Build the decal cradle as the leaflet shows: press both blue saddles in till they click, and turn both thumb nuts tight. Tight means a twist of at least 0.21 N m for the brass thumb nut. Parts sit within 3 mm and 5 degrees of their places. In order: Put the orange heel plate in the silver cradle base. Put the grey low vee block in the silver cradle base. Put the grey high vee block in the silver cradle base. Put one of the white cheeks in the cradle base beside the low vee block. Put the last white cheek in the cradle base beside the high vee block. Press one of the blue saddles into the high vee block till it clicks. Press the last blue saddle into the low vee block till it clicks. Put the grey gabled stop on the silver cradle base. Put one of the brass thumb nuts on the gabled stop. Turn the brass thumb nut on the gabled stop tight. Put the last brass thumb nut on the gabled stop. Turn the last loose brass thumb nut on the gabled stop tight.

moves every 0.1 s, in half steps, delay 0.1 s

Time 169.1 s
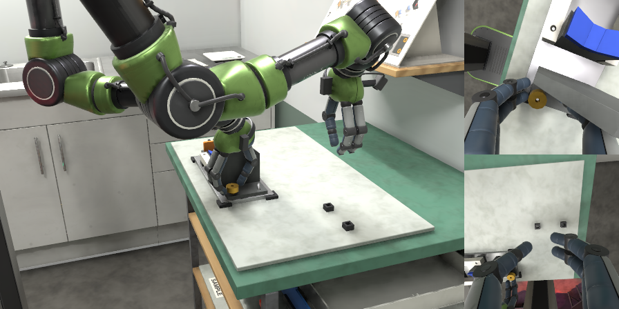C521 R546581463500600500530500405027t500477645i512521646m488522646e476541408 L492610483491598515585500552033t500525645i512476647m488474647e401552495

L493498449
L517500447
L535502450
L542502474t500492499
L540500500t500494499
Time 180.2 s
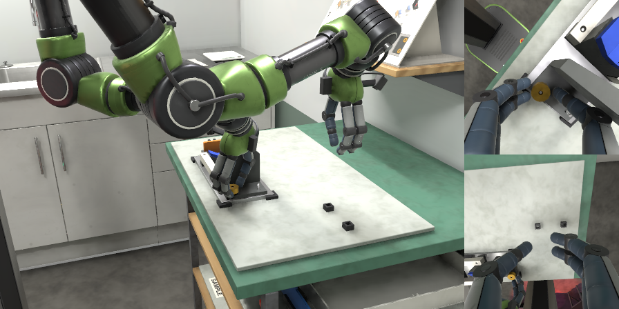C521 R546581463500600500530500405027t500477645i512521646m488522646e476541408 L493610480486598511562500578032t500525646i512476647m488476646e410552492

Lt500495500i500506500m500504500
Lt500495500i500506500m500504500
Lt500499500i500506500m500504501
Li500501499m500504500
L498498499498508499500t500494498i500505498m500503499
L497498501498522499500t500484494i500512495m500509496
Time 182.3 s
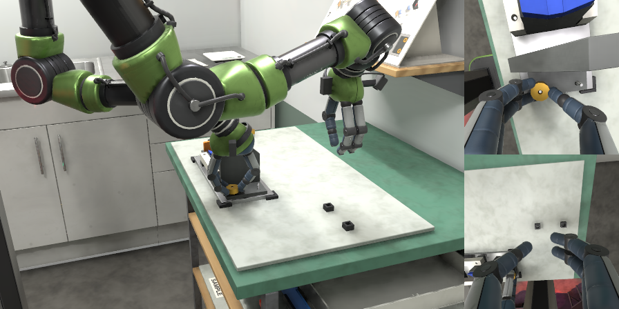C521 R546581463500600500530500405027t500477645i512521646m488522646e476541408 L493611479500598517600500501017t500517645i512483647m488483646e394552498

L499498502500516500500
L499498502500514500500
hold
hold
hold
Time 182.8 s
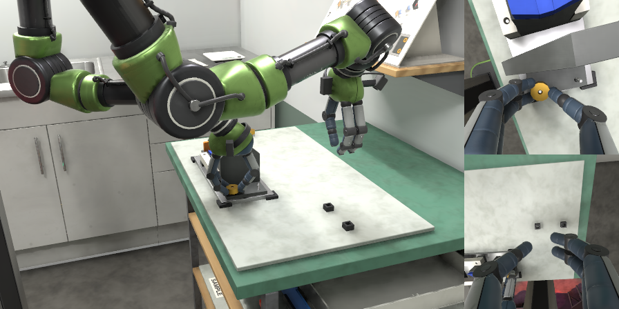C521 R546581463500600500530500405027t500477645i512521646m488522646e476541408 L493611479501599517600500493017t500517644i512483647m488483646e393551498

hold
L498500499500500500500
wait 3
Lt500486495i500513496m500510497
Lt500498499i500502499m500502499
Lt500501500i500499500m500499500
Lt500502500i500498500m500498500
Lt500503500i500497500m500497500
Lt500503500i500497500m500497500
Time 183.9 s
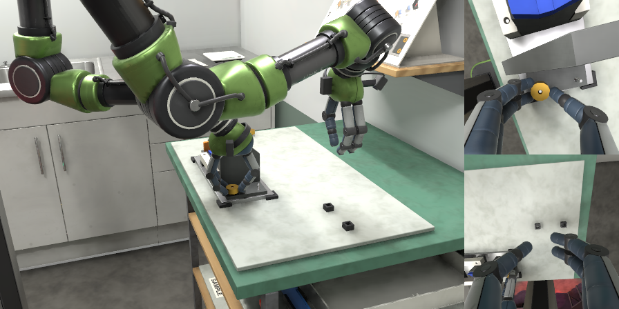C521 R546581463500600500530500405027t500477645i512521646m488522646e476541408 L493611479501599517600500493022t500520645i512480647m488481646e393551498

Lt500503500m500497500
L498498499t500501500
Lt500501500i500498500
Lt500501500m500499500
L498498499500488500500t500502500m500499500
L499500502500454500500
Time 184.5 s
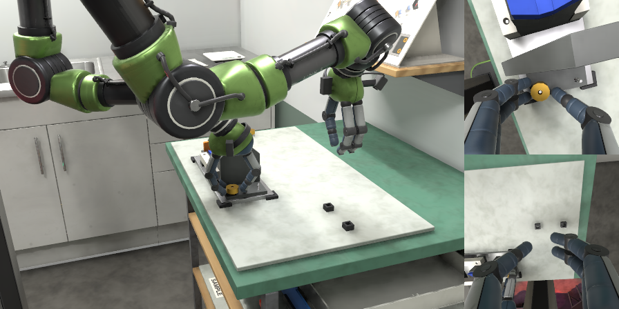C521 R546581463500600500530500405027t500477645i512521646m488522646e476541408 L493611479501599517600500495029t500523645i512476647m488478646e393551498

L499500504500422500500
L499500502500400500500
L499498502503394499500
L500496500503392499500
L499496502502404501500t500500501
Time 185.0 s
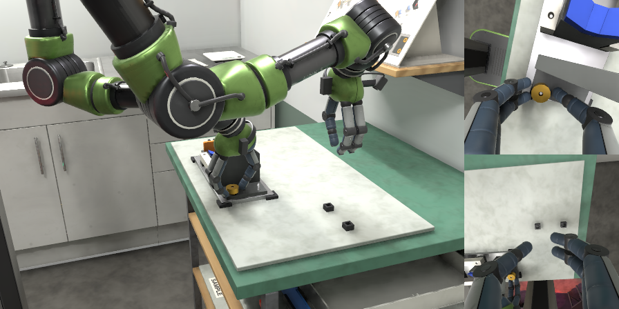C521 R546581463500600500530500405027t500477645i512521646m488522646e476541408 L493611480491599514586500552030t500524645i512476647m488477646e401552495

L500498500502438501500
L497498501502470501500
hold
L496498499500498500500
hold
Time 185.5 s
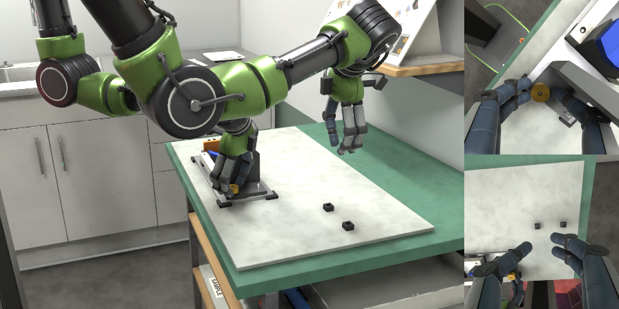C521 R546581463500600500530500405027t500477645i512521646m488522646e476541408 L493610480487598511562499579031t500525646i512476647m488477646e409552492

Lt500497500i500504500m500501501
Lt500494500i500506500m500504501
Lm500504500
Lt500494500i500506500m500506500
Lt500499500i500506500m500506500
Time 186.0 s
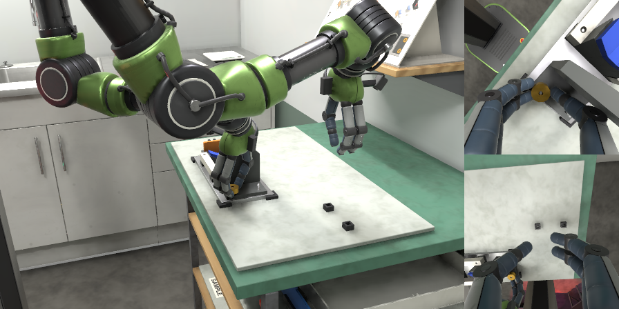C521 R546581463500600500530500405027t500477645i512521646m488522646e476541408 L493610480487598511562500578022t500520646i512481647m488480647e409552492

Lt500500499i500506499m500501499
Lt500491496i500506497m500506497
Lt500481492i500512495m500512495
Lt500476489i500515493m500516494
L500498500500512500500t500481493i500512496m500513496
L499498497500528500500t500481492i500513495m500514495
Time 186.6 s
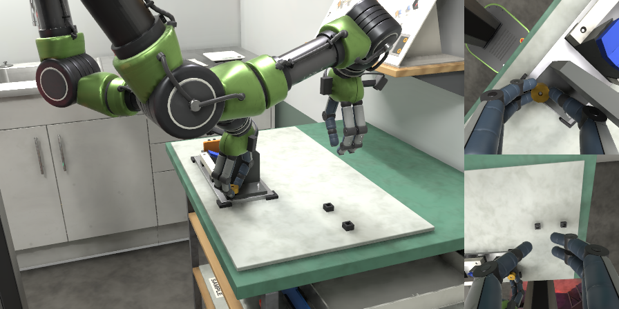C521 R546582463500600500530500405027t500477645i512521646m488522646e476541408 L493611480487598511562500578017t500518645i512484646m488482646e409552492

L499498497500540500500t500481492i500514494m500515494
L499500497500546500500t500478490i500516493m500517493
L499500497500548500500t500476489i500518493m500519493
L499498497501548498500i500517493
L499498497501540498500
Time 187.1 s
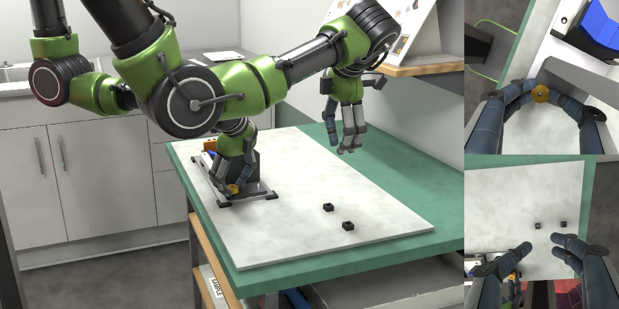C521 R546581463500600500530500405027t500477645i512521646m488522646e476541408 L493611480490598515582500557017t500518645i512485646m488482646e405552494

L499498496501530498500
L499498497500522500500
L499498497500518500500
L498498499500516500500
L498498499500516500500
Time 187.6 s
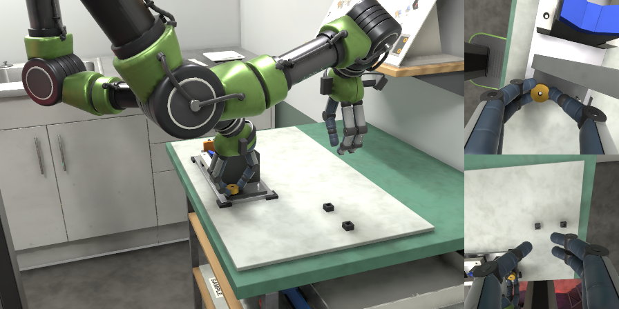C521 R546581463500600500530500405027t500477645i512521646m488522646e476541408 L493611480493598516592500540017t500517645i512484646m488482646e401552496

L498500499500526500500
L498500499500534500500
L498500499501534498500
L498500499501528498500
L497498501501522498500
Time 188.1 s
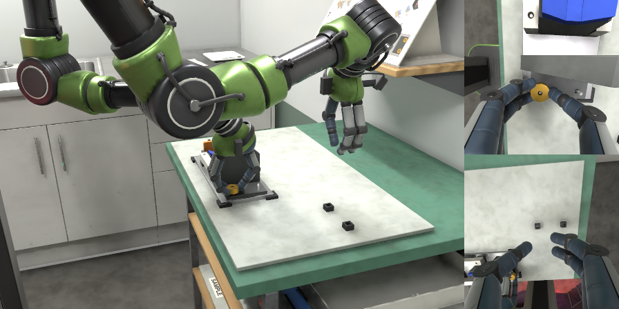C521 R546581463500600500530500405027t500477645i512521646m488522646e476541408 L493611479496598517598500521017t500517645i512484647m488483646e398552497

L498500499500494500500i500519492
hold
hold
hold
hold
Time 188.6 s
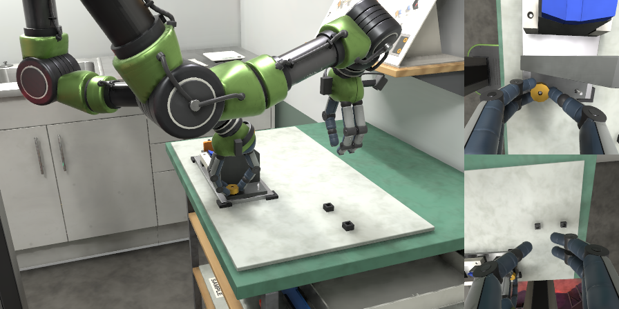C521 R546581463500600500530500405027t500477645i512521646m488522646e476541408 L493611479496599517597500523017t500517645i512484646m488483646e398552497

L498498499500508500500
L498498499500516500500
L498498499500520500500
L498498499501522498500
L497498501501524498500
L497498501500522500500
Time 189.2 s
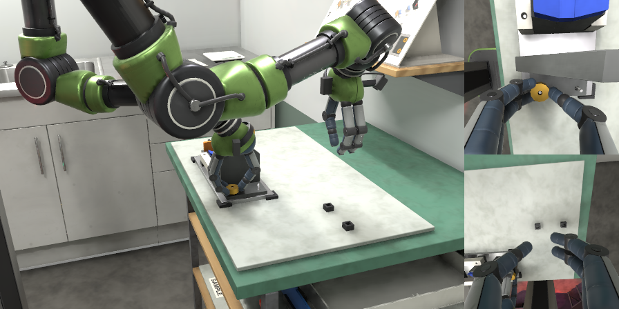C521 R546581463500600500530500405027t500477645i512521646m488522646e476541408 L493611479498599517599500513017t500518645i512483647m488483646e396552497

L499498504502516501500
Li500521491m500516494
hold
hold
L498498506500506500500
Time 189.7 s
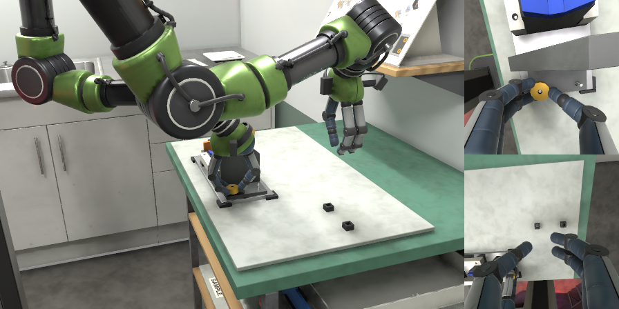C521 R546581463500600500530500405027t500477645i512521646m488522646e476541408 L494611479499598517600500505017t500517645i512482647m488484646e395552497

L498498506500510500500
L498498506500514500500
L498498506501514498500
L498498506503516499500
L498498506503514499500
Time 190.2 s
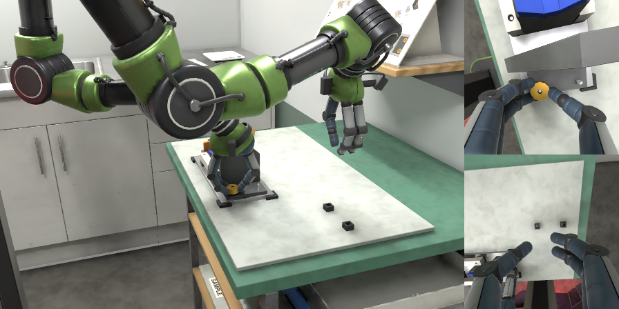C521 R546581463500600500530500405027t500477645i512521646m488522646e476541408 L493611479501599517600500497017t500517645i512482647m488484646e394552498

L498498506502512501500
L498498506500506500500t500478490i500523490m500515494
hold
hold
L498496508t500483493i500518493m500511496
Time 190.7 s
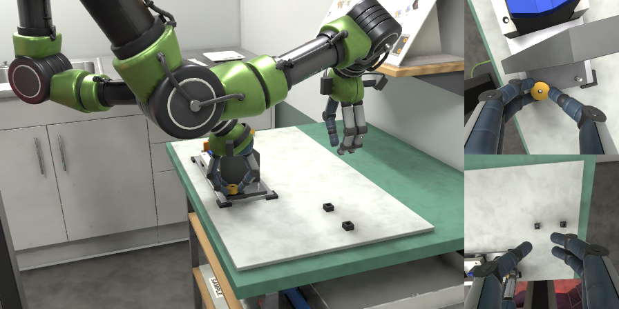C521 R546581463500600500530500405027t500477645i512521646m488522646e476541408 L493611479501599517600500492017t500517645i512482647m488484646e393551498

Lt500494498i500506498m500504499
Lt500501500i500499500m500499500
L498490506t500502500i500498500m500498500
L498472506t500503500i500497500m500498500
L496450505t500503500i500495500m500497500
L497418503500492500500t500509500i500491500m500491500
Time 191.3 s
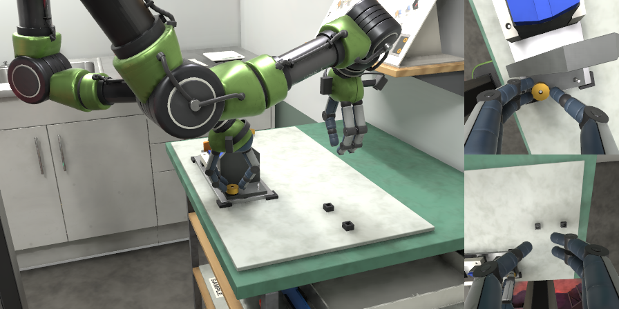C521 R546581463500600500531500405027t500477645i512521646m488522646e476541408 L493608480501598517600500492023t500521645i512480647m488480646e393551498

L499396502500484500500t500508500m500492500
L502384507500478500500
L504384520500476500500
L508390547499472502500
L511402571497468501500
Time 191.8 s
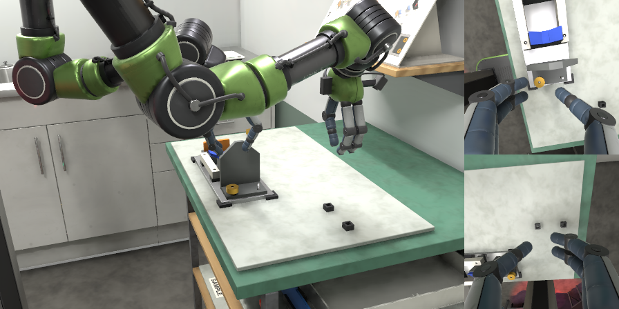C521 R546581463500600500530500405027t500477645i512521646m488522646e476541408 L494586482500599517600499505040t500529645i512472647m488473646e395552497

L515432599496464501500
L516464621496458499500
L518498636496456499500
L518518642494456498500
L520526643495458496500
